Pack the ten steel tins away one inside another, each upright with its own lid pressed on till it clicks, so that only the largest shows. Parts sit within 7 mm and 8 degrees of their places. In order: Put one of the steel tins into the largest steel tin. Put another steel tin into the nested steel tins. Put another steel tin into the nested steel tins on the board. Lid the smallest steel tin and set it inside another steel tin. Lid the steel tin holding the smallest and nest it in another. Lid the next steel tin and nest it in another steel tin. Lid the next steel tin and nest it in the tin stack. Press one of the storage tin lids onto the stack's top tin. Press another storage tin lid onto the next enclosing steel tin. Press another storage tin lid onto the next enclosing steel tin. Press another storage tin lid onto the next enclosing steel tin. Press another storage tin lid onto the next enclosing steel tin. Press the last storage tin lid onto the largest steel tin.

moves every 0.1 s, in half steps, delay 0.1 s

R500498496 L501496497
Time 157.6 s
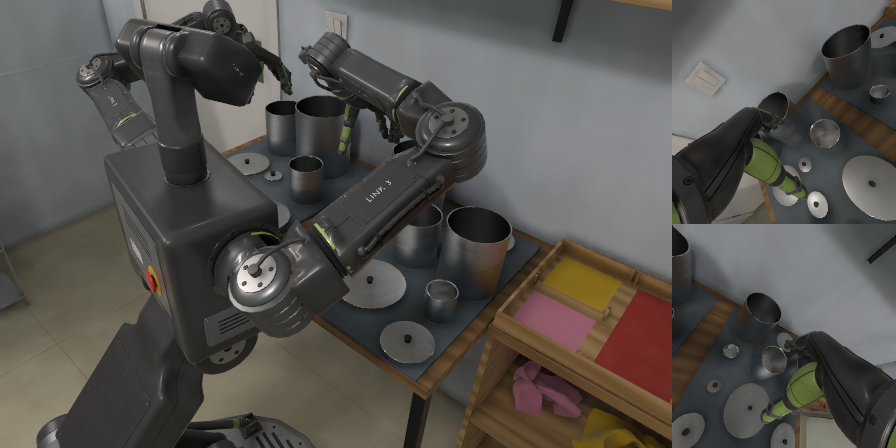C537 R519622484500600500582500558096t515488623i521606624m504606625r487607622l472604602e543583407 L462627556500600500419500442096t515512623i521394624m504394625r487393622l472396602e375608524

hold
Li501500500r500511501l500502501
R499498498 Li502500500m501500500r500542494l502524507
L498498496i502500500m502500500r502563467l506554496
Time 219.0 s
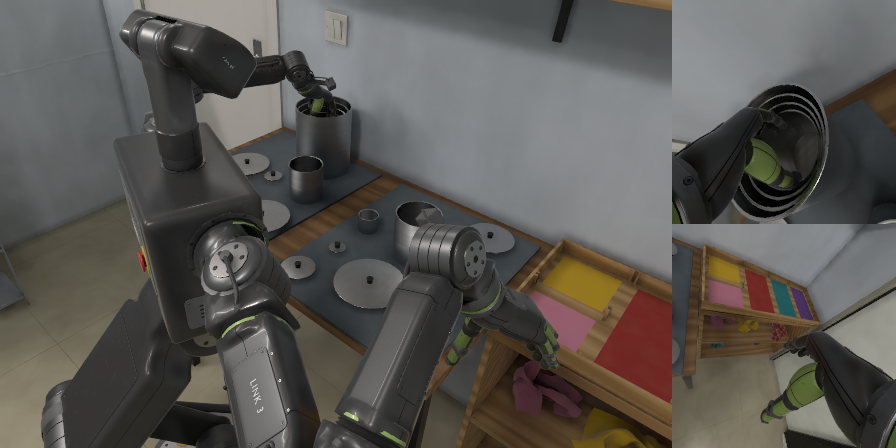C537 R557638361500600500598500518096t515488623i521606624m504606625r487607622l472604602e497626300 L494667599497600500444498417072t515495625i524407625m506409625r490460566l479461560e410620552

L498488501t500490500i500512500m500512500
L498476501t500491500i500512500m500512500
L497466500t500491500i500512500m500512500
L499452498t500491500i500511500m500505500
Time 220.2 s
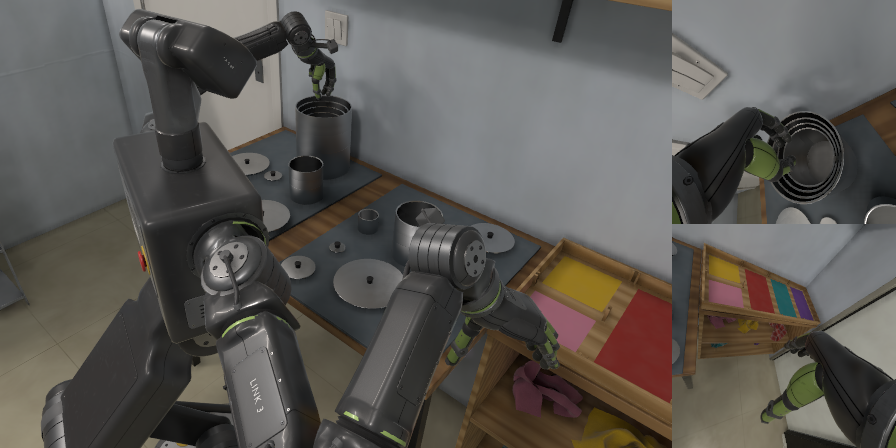C537 R557637361500600500598500518096t515488623i521606624m504606625r487607622l472604602e497626300 L495641597498600500444499417023t515472624i523434625m506434625r490460565l479461559e414615552

L533470418499500498500t500501500e514482500
L534476420
L534484424
L538492422500500500500
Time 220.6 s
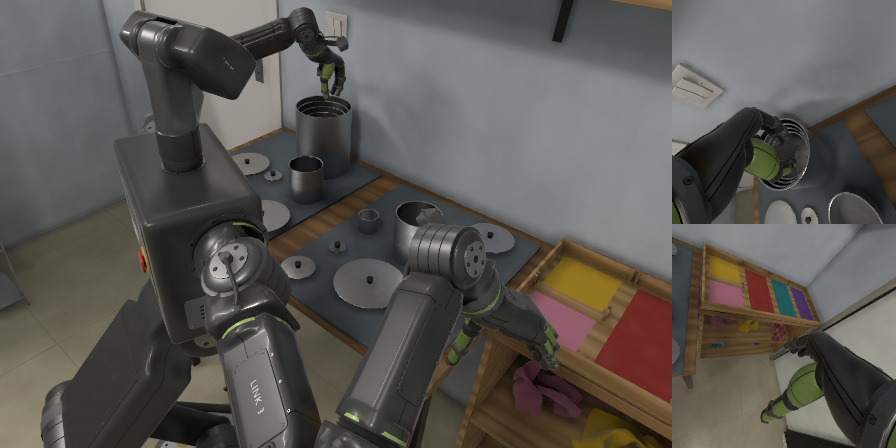C537 R557637361500600500598500518096t515488623i521606624m504606625r487607622l472604602e497626300 L502635581499600500444500417025t515473624i524433626m506432625r490460566l478461560e417612552

L543498415
L550508408499500498500
L553516406e554490496
L554516407e557486494
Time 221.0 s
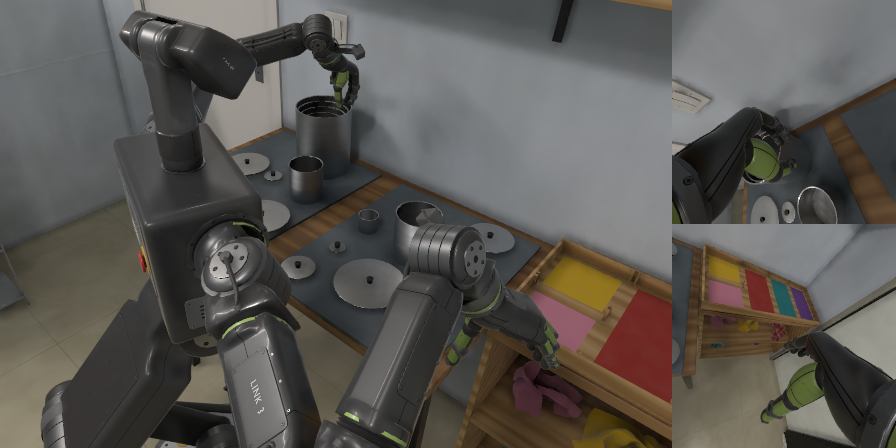C537 R557637361500600500598500518096t515488623i521606624m504606625r487607622l472604602e497626300 L512635563499600501444500417026t515474624i524433626m506432625r490460566l478461560e425611552

L553514409
L552516407
L551516405
L551518403
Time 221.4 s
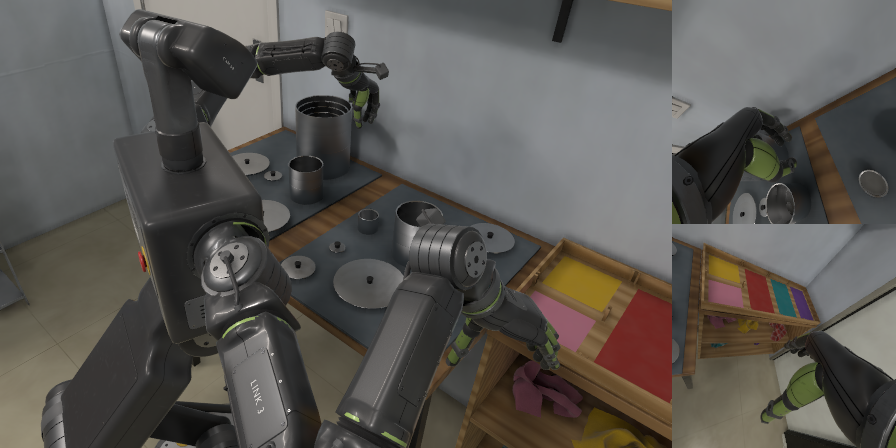C537 R557638361500600500598500518096t515488623i521606624m504606625r487607622l472604602e497626300 L523639543500600500444500417026t515474624i524433626m506432625r490460566l478461560e440608550

L551520403e580494470
L552520407e578490464
L554518410
L549520414
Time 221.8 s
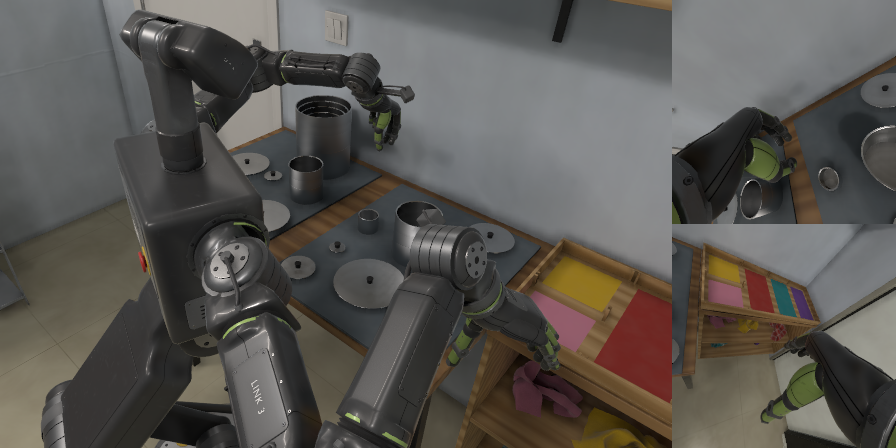C537 R557638361500600500598500518096t515488623i521606624m504606625r487607622l472604602e497626300 L537644520499600500444500417026t515474624i524433626m506432625r490460566l478461560e462607541

L541524419
L533528430499502498500
L529532438
L528538439e549510458
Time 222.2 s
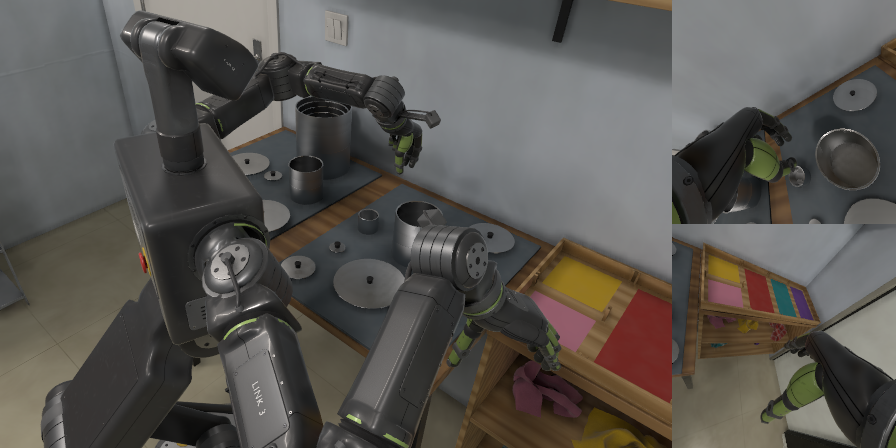C537 R558638361500600500598500518096t515488623i521606624m504606625r487607622l472604602e497626300 L545649505499600500443500418026t515474624i524433626m506432625r490460566l478461560e472608534

L526542437
L520542452
L512544469
L506540488
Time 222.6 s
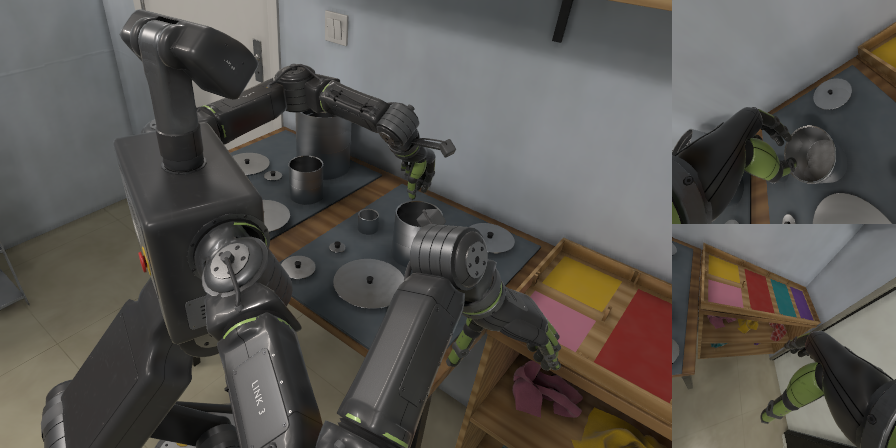C537 R558638361500600500598500518096t515488623i521606624m504606625r487607622l472604602e497626300 L551658493499600500443500418026t515474624i524433626m506432625r490460566l478461560e482612526

L500536497
L498520501
hold
hold
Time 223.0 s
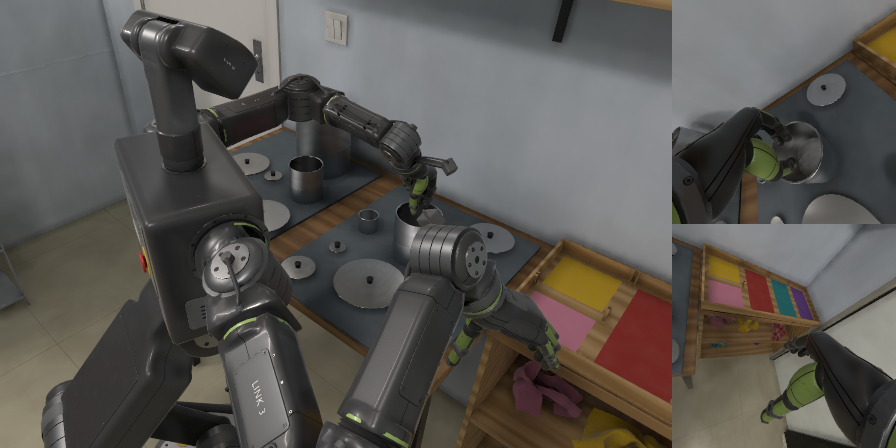C537 R557638361500600500598500518096t515488623i521606624m504606625r487607622l472604602e497626300 L552666491500600500443500418026t515474624i524433626m506432625r490460566l478461560e483616525

hold
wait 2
L495496503
hold
hold
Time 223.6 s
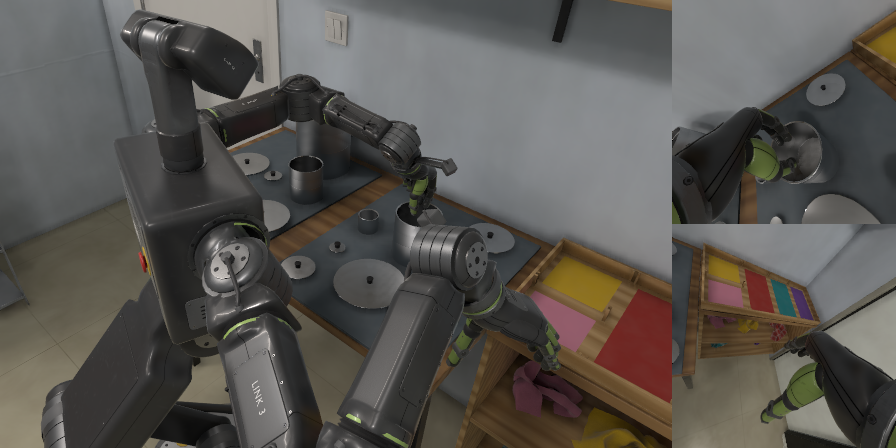C537 R558638361500600500598500518096t515488623i521606624m504606625r487607622l472604602e497626300 L552666491500600500443500418026t515474624i524433626m506432625r490460566l478461560e483616525

hold
L497510500
L494522499
L494534499
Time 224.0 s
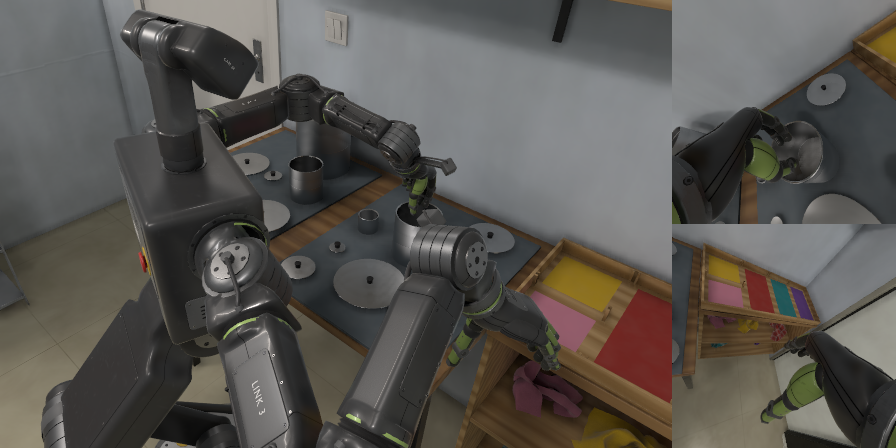C537 R557638361500600500598500518096t515488623i521606624m504606625r487607622l472604602e497626300 L552667491500600500443500418026t515474624i524433626m506432625r490460566l478461560e483617525

L494538502
L496538501e500516500
L497534500e502510499
L497528500e504512495
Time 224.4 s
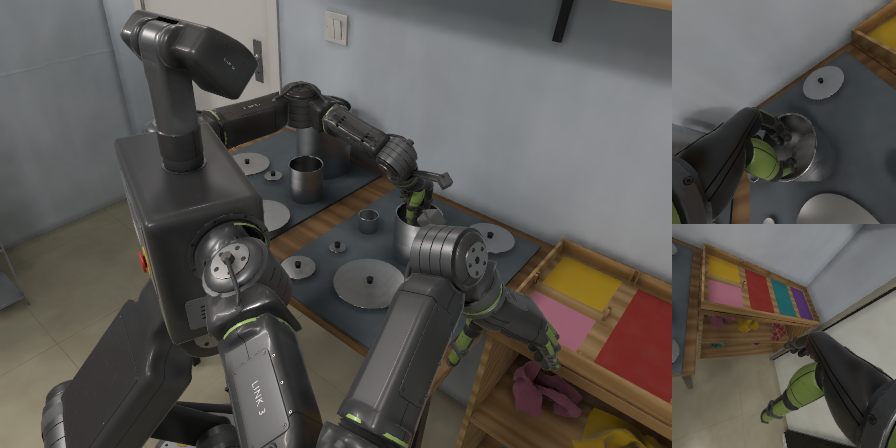C537 R557638361500600500598500518096t515488623i521606624m504606625r487607622l472604602e497626300 L552674491500600500443500418026t515474624i524433626m506432625r490460566l478461560e483621525

L496520501
L497508502
L497504502
hold
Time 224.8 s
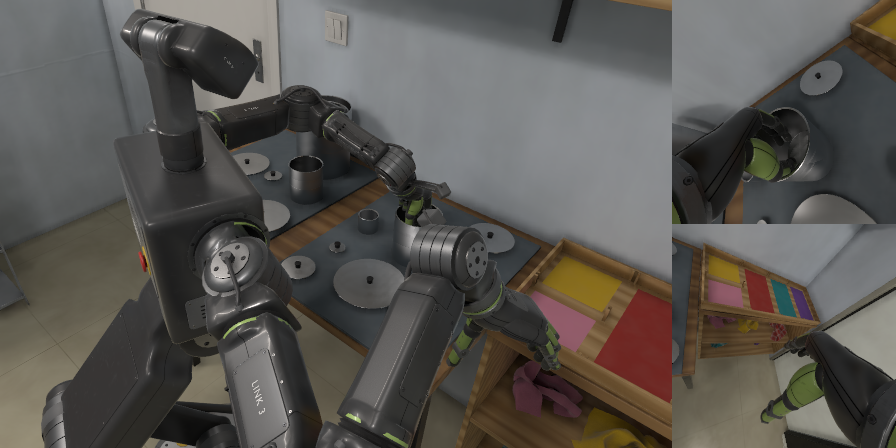C537 R558638361500600500598500518096t515488623i521606624m504606625r487607622l472604602e497626300 L551679491500600500443500418026t515473624i524433626m506432625r490460566l478461560e483623525

L497498500
hold
hold
L497500500t500513500i500488500m500489500
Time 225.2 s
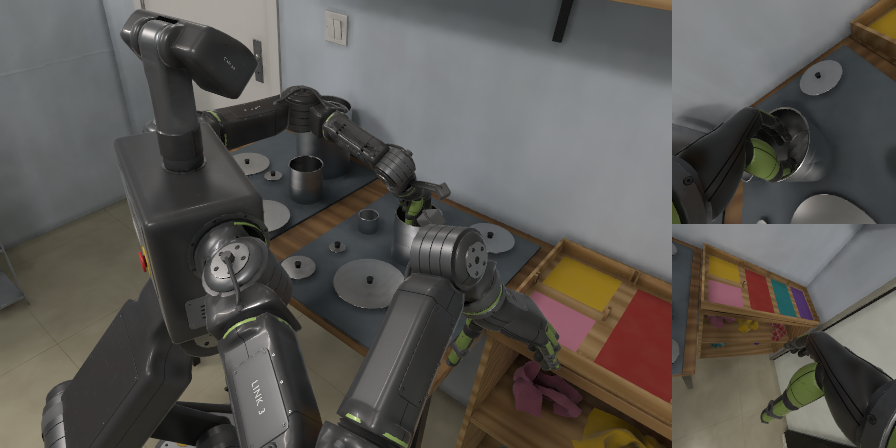C537 R557638361500600500598500518096t515488623i521606624m504606625r487607622l472604602e497626300 L551679491500600500443500418026t515473624i524433626m506432625r490460566l478461560e483623525

L497504500t500528499i500477500m500478500
Lt500530498
L497502500t501532497m500480500
Lt501535496m500476500
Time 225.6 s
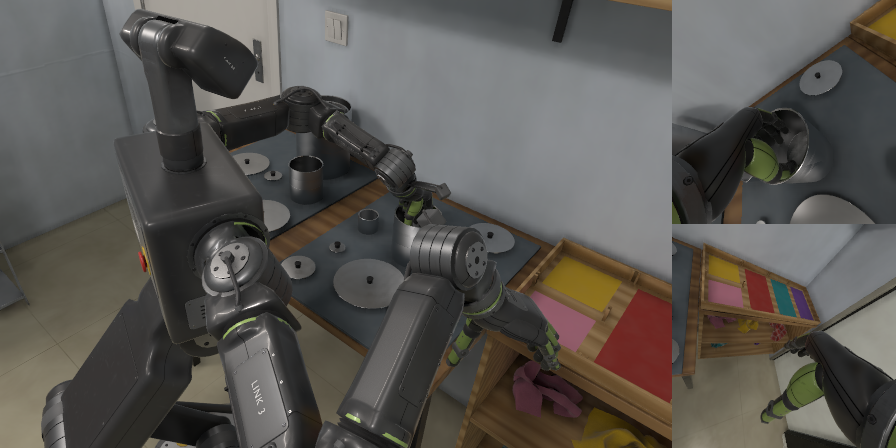C537 R557638361500600500598500518096t515488623i521606624m504606625r487607622l472604602e497626300 L552679491500600500443500418041t514478625i524414626m506429625r490460566l478461560e483623525

Lt504538495m500473499
Lt505542494m499470498
L496500501t503540494m499468496
L496500501t505537494m499466495
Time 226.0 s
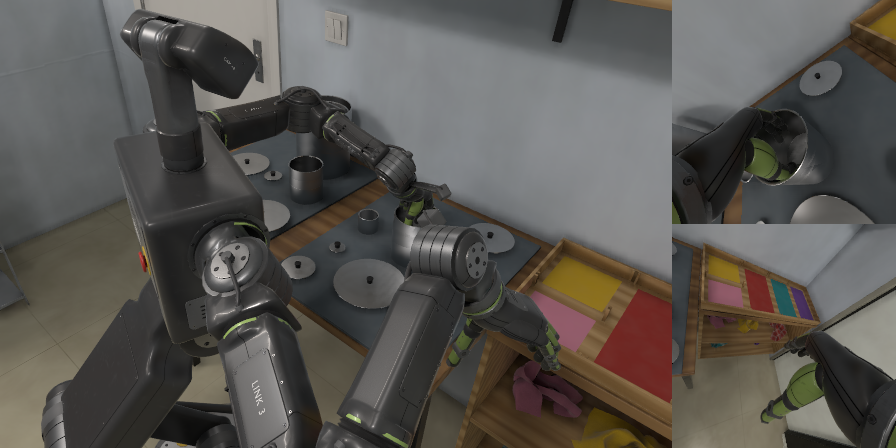C537 R557638361500600500598500518096t515488623i521606624m504606625r487607622l472604602e497626300 L552679491500600501443501418047t513480626i524411626m507425626r490460566l478461560e483623525

L497498500498500501500t506535494m498465494
L497490500t507534494m498464494
L499480498t507533494
L497466500t508531495
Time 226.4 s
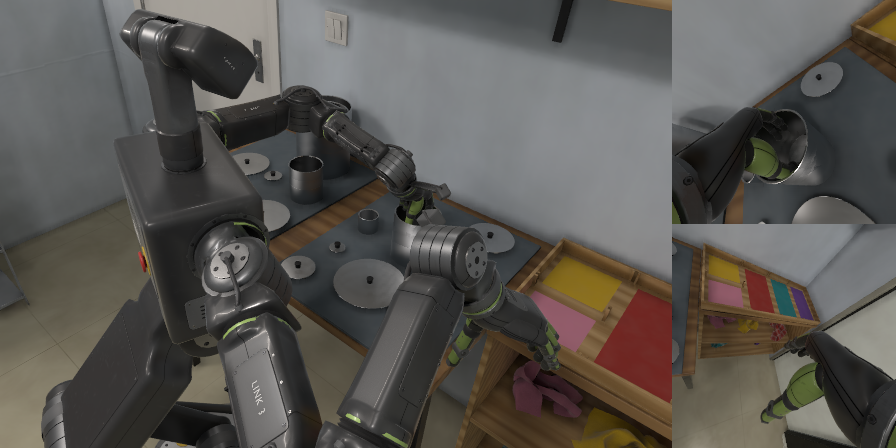C537 R558638361500600500598500518096t515488623i521606624m504606625r487607622l472604602e497626300 L552678491500600501443501418049t515479626i524411626m506420625r490460566l478461560e484622525

L497454502t507528495m498466495
L496446508499498498500m498465495
L492446513t503529496m498464495
L486446525500498500500
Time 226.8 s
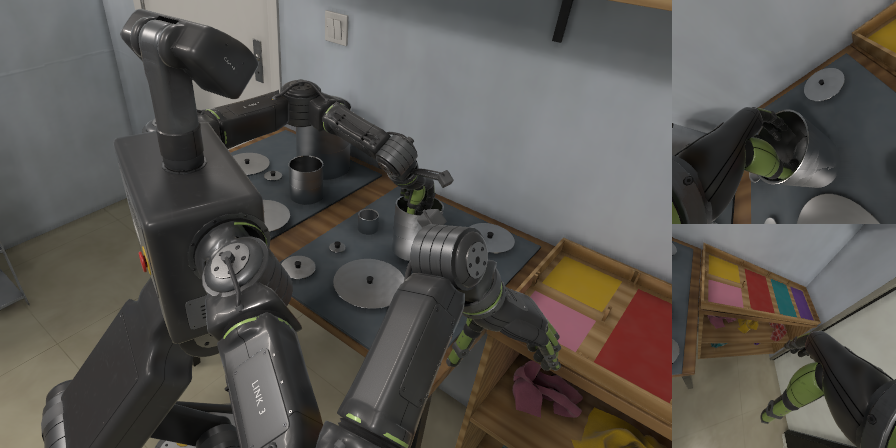C537 R558638361500600500598500518096t515488623i521606624m504606625r487607622l472604602e497626300 L552670491500600500443501418046t519477624i524411626m506421624r490460566l478461560e483619525

L478448538t501531497m498463495e476466522
L468446552500496500500t501531497m498463495
L461444562t500531497m498462495
L457438570500496500500
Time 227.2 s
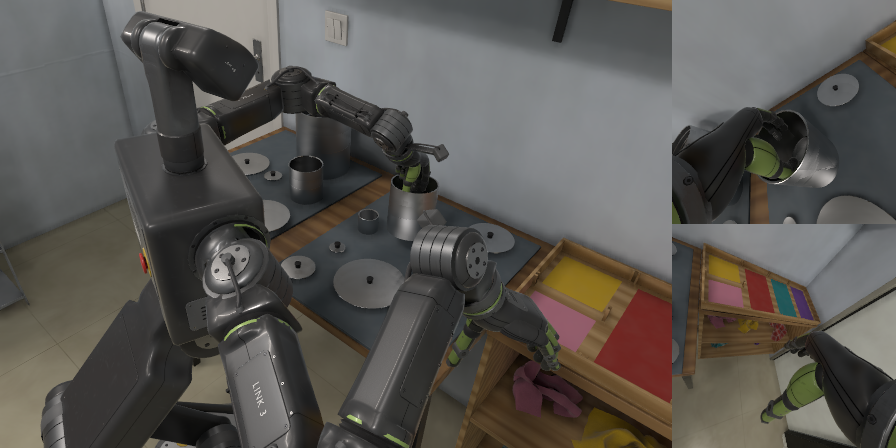C537 R558638361499600500598500518096t515488623i521606624m504606625r487607622l472604602e497627300 L547660498500600501445501417045t518475623i524410626m506419625r490460566l478461560e477613531

L453434572500496500500
L449430573500496500500
L446430573500494500500e434468535
L447430574500494500500
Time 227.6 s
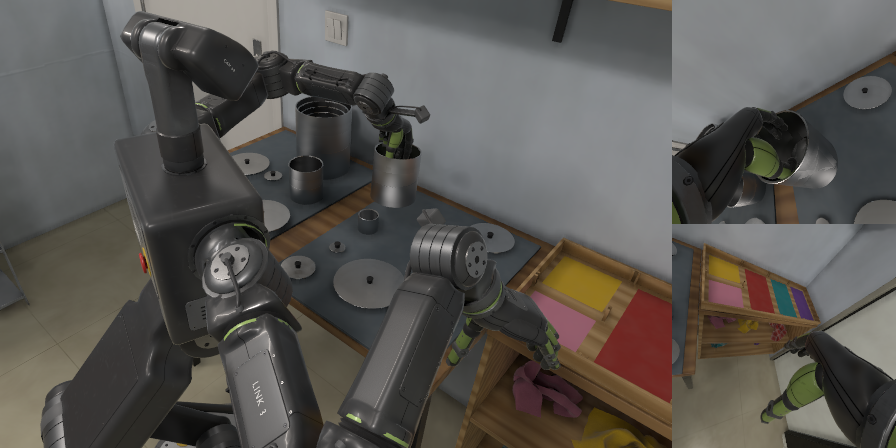C537 R557638361500600500598500518096t515488623i521606624m504606625r487607622l472604602e497626300 L538646514501600500447501415045t516475623i524410626m506418626r490460566l478461560e464608540

L450432575500494500500
L454440580
L456446583501496502500
L453454590501494502500
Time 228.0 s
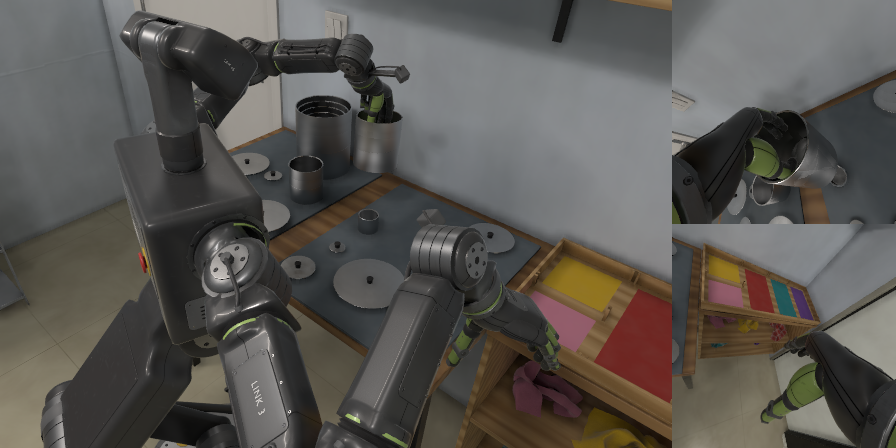C537 R557638361500600500598500518096t515488623i521606624m504606625r487607622l472604602e497626300 L527632530501600500451501413045t516475623i524410626m506418626r490460566l478461560e450603546

L449462595500494500500e437498518
L447466599500494500500e433498516
L447466599500496500500
L449470600500496500500
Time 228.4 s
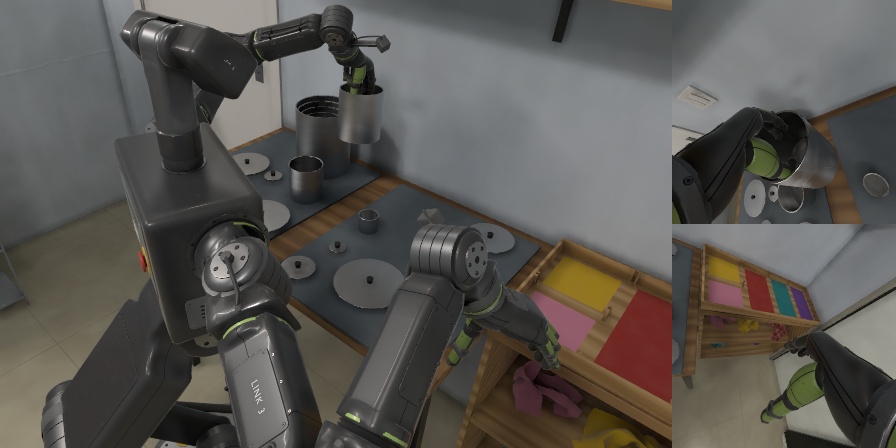C537 R557638361500600500598500518096t515488623i521606624m504606625r487607622l472604602e497626300 L517624550500600500454500411045t516475623i524410626m506418626r490460566l478461560e437603549

L451474601502496499500
L455476596502496499500
L459478588500496500500
L463480580500496500500
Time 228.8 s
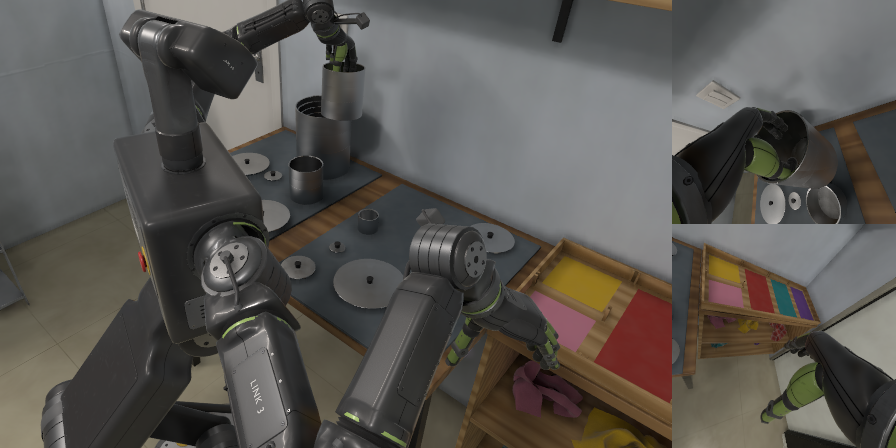C537 R557638361500600500598500518096t515488623i521606624m504606625r487607622l472604602e497626300 L507619571500600500457500410045t516475623i524410626m506418626r490460566l478461560e427604551

L467484570e480496499
L468490559
L470498551
L473512549m497465494
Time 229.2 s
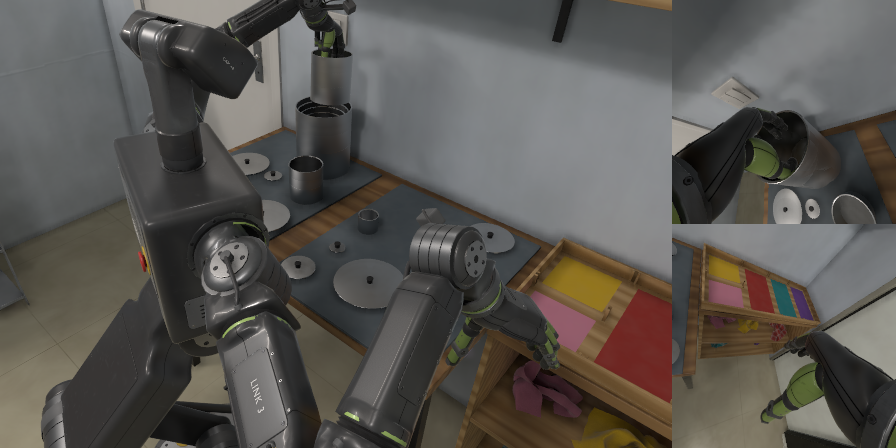C537 R557638361500600500598500518096t515488623i521606624m504606625r487607622l472604602e497626300 L499616586500600500458500409045t516475623i524410626m506418626r490460566l478461560e423604551

L478524548
L483532539m497465493
L488534528
L493532515m498466493
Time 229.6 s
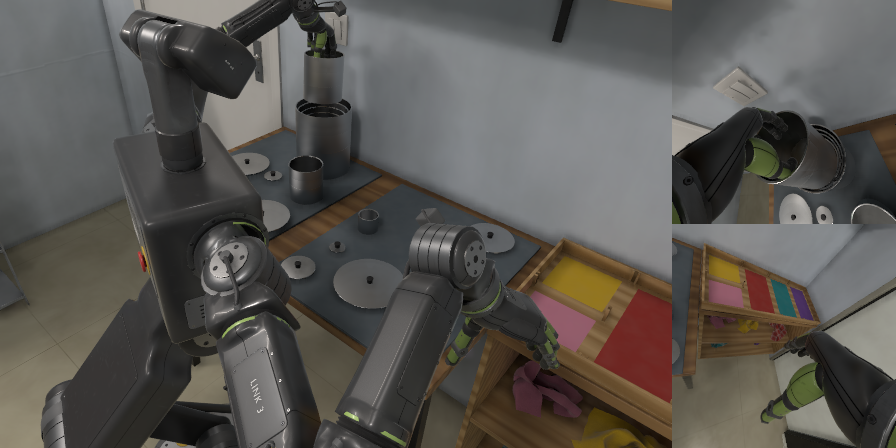C537 R557637361500600500598500518096t515488623i521606624m504606625r487607622l472604602e497626300 L494622597500600500458500409045t516474623i524410626m506418626r490460566l478461560e419608552

L497526502
L500512497
L500502497m499465494
hold
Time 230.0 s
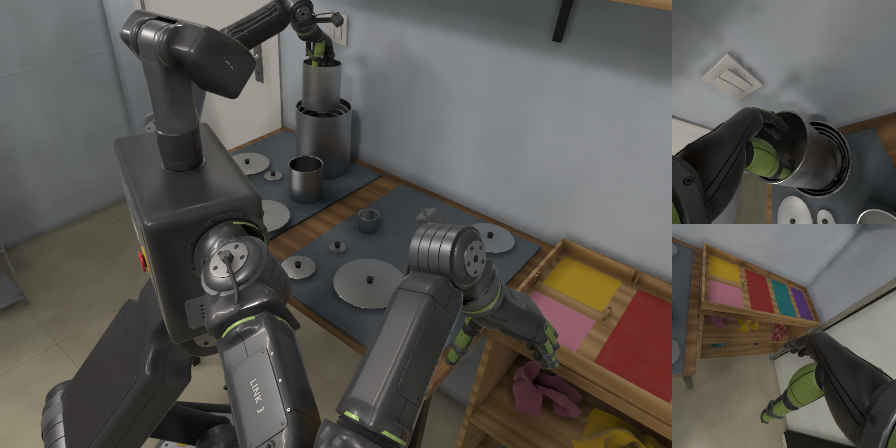C537 R557637361500600500598500518096t515488623i521606624m504606625r487607622l472604602e497626300 L494627598500600500458500409045t516475623i524410626m506418626r490460566l478461560e418610552

hold
hold
L499500498504500499500
L499506498509500496500m499465494
L500514500511498495500
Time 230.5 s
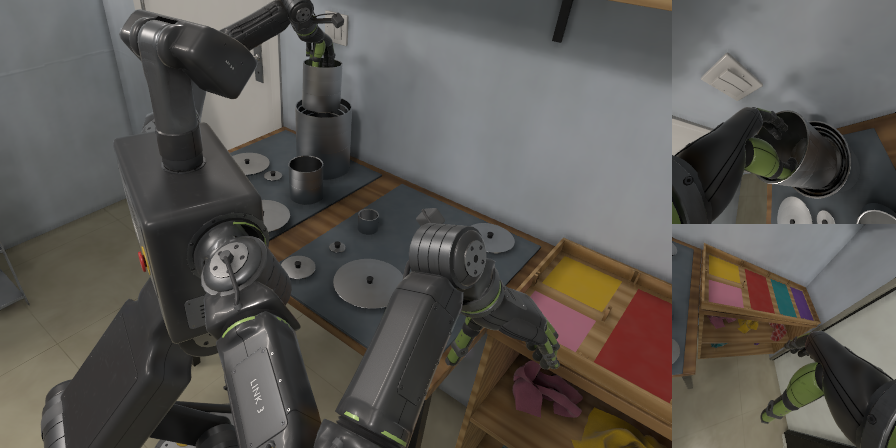C537 R557637361500600500598500518096t515488623i521606624m504606625r487607622l472604602e497626300 L494627598500600501458501409045t516475623i524410626m506418626r490460566l478461560e418610552

L501522502511498495500
L502532499508500497500
L499538498
L499534498
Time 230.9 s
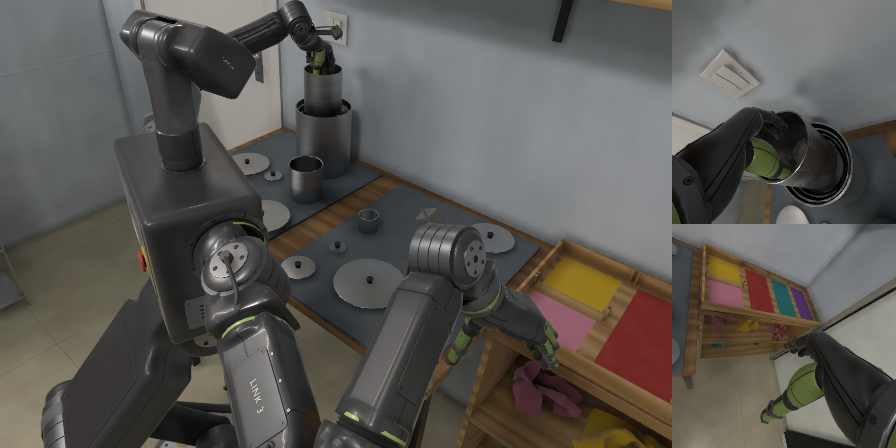C537 R557637361500600500598500518096t515488623i521606624m504606625r487607622l472604602e497626300 L494632599503600509459509409045t516475623i524410626m506418626r490460566l478461560e414613552

L500526500
L499518498
L500512497
L499510498
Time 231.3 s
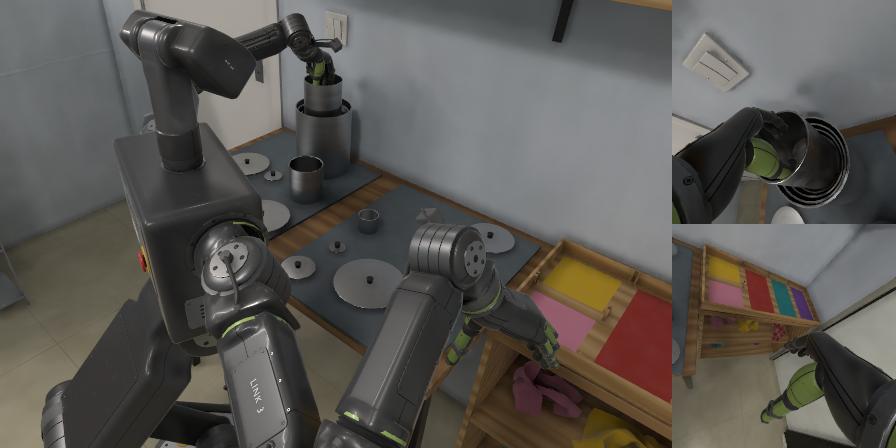C537 R557637361500600500598500518096t515488623i521606624m504606625r487607622l472604602e497626300 L494639599503600509459509409045t516475623i524410626m506418626r490460566l478461560e412615552

L499510498
hold
L499500498
hold
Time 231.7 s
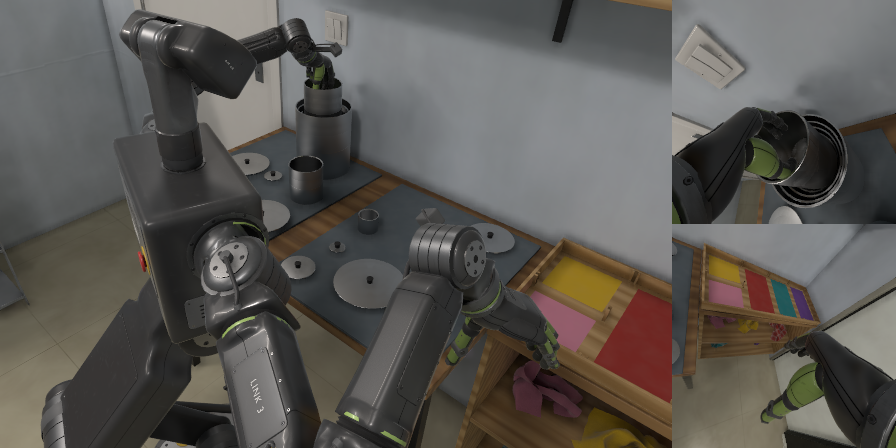C537 R557637361500600500598500518096t515488623i521606624m504606625r487607622l472604602e497626300 L494642599503600509459509409045t516475623i524410626m506418626r490460566l478461560e411616552

L499496498
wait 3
L500512500
L501528502503500500500
L501546502
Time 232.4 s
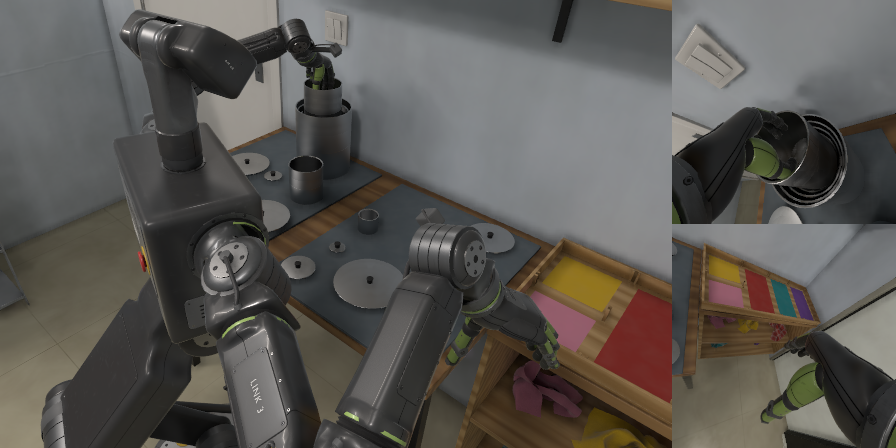C537 R557637361500600500598500518096t515488623i521606624m504606625r487607622l472604602e497626300 L494643599504600509459509409045t516475623i524410626m506418626r490460566l478461560e411616552

L501558502e492508499
L500570500e489508498
L500574497
L500574497
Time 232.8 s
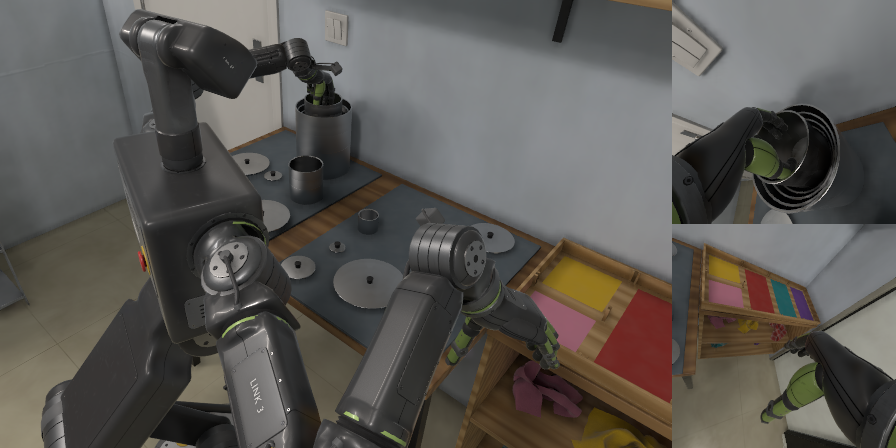C537 R557637361500600500598500518096t515488623i521606624m504606625r487607622l472604602e497626300 L495655599503599510459510409045t516475623i524410626m506418626r490460566l478461560e409618551

L500566500
L500554500
L500542500
L500530500m498466494
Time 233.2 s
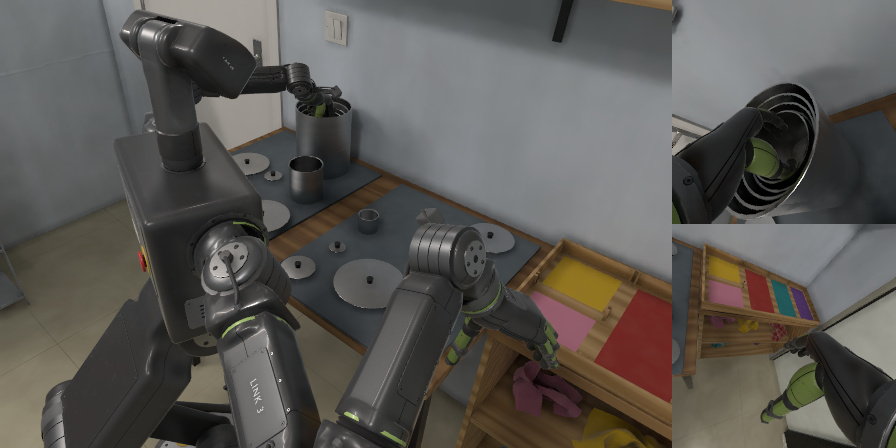C537 R557637361500600500598500518096t515488623i521606624m504606625r487607622l472604602e497626300 L495670599503599510459510409046t516475623i524410626m506418626r490460566l478461560e409621551

L500520500
hold
hold
L499504498
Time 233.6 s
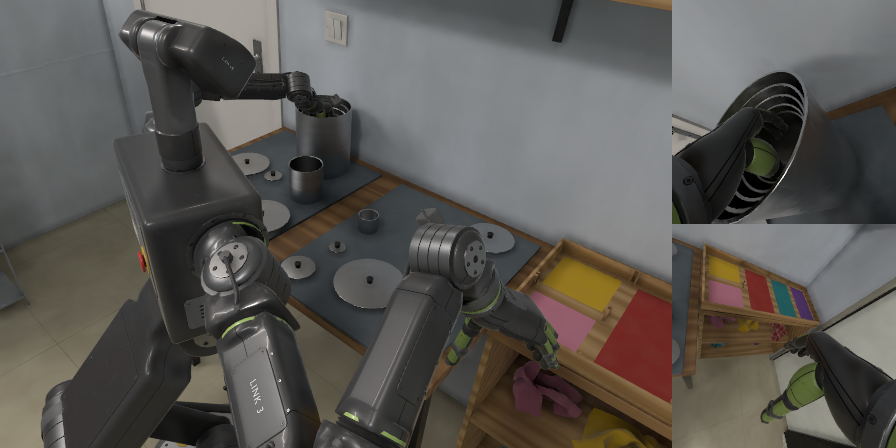C537 R557637361500600500598500518096t515488623i521606624m504606625r487607622l472604602e497626300 L495674599503599510459510409046t516475623i524410626m506418626r490460566l478461560e409622552

hold
Lt500522500i500505500m500492500
L501502502t499512501i500511500m500508500
L503502505t499510501i500511500m500511499
Lt500505501i500511500m500513500
L501502502t500497500i500512500m500513499
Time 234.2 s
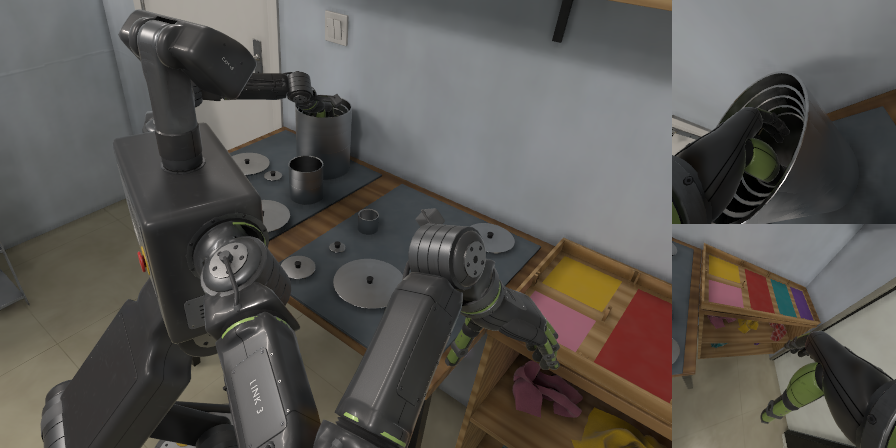C537 R557638361500600500598500518096t515488623i521606624m504606625r487607622l472604602e497626300 L496675600503599510459510409042t515483624i524423626m506430626r490460566l478461560e410622552

L501496502t500492500i500512500m500513500
L500488500t500489500i500513500m500506500
L496476498t500489500i500512500m500505500
L493466497t500489500i500506500
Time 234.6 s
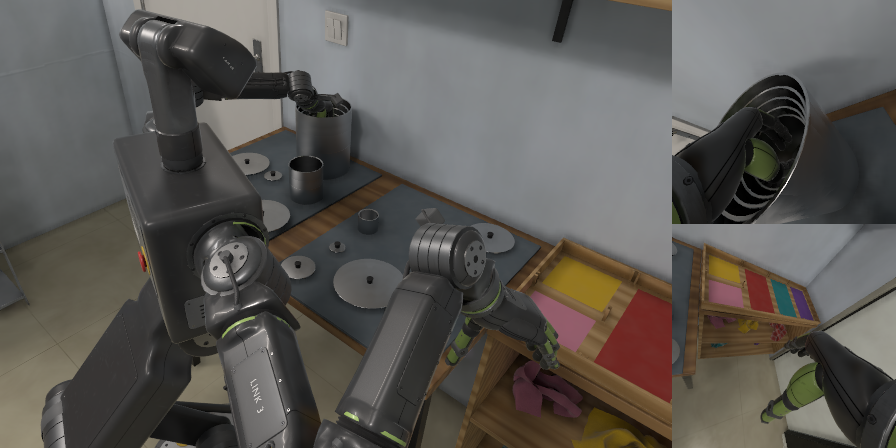C537 R557637361500600500598500518096t515488623i521606624m504606625r487607622l472604602e497626300 L496674600503599510459510410021t515474625i524437626m506441626r490460566l478461560e410622552

L492452499t501495499i500504499m500504499
L493440500t502484495i498509497m500509496r500500498l501500498
L498428501t500497499i500502499m500501499r499500500l501500500
L502424499t501489496i499506498m500504498r500500498l500500499
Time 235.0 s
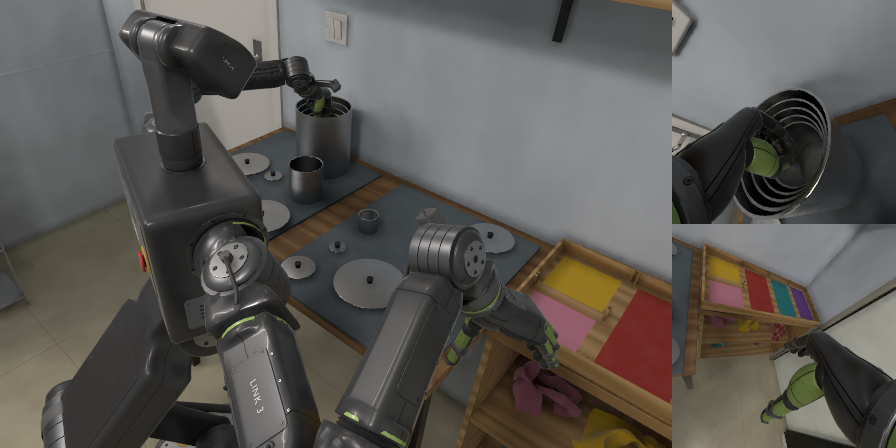C537 R557637361500600500598500518096t515488623i521606624m504606625r487607622l472604602e497626300 L494663600503599510459510409000t516461622i523446624m506448623r490460565l479461559e409620551

L504428499498500501500t499504502i501497501m500495502r500500501l500500501e513480501
L503436498496500501500t500499500i500501500m500501500r501500500l500500499e513478501
L500444490494500502500t501490497i499505499m499504498r500499498l500500498
L496454481495498503500t500501500i500499500m500499500r500500501l500500501
